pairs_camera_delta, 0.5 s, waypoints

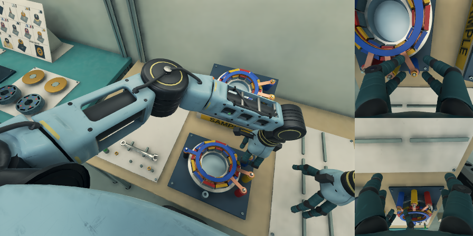R 380 220 506, -23 45 86, -38 77 -51, 112, tips 19 -66 132, 19 66 131, -19 66 131, -19 -66 131. L 243 126 580, -8 52 85, 38 -77 51, 32, tips 18 24 131, 19 -24 131, -19 -24 131, -19 24 131. Base. Camera 1531, 0 -55 -83

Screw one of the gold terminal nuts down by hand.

R: position x=+0 y=+0 z=+0 thumb thumb_x=+0 thumb_y=+0 thumb_z=+0 index index_x=+0 index_y=+0 index_z=+0 middle middle_x=+0 middle_y=+0 middle_z=+0 ring ring_x=+0 ring_y=-1 ring_z=+0 | L: position x=+4 y=+16 z=-11 rotation rx=-0.1 ry=-37.0 rz=-55.7 index index_x=+0 index_y=+0 index_z=+0 middle middle_x=+0 middle_y=+0 middle_z=+0 ring ring_x=+0 ring_y=+0 ring_z=+0 | base forward=+0 left=+0 turn_left=+0.0
